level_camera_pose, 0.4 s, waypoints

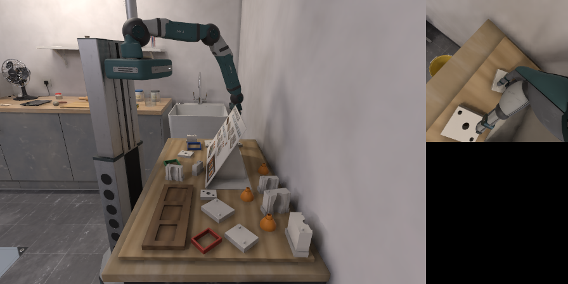R 102 452 1287, -62 79 4, 78 62 -6, 67, tips 15 -12 123, 16 97 126, 6 44 74. Base. Camera 528, 1 36 93, 100 -2 0
R526613572438579504578562494067t500500500i500500500m500500500 B500500500

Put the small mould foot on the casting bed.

R519613572438578501578562495067i500498500m500500498
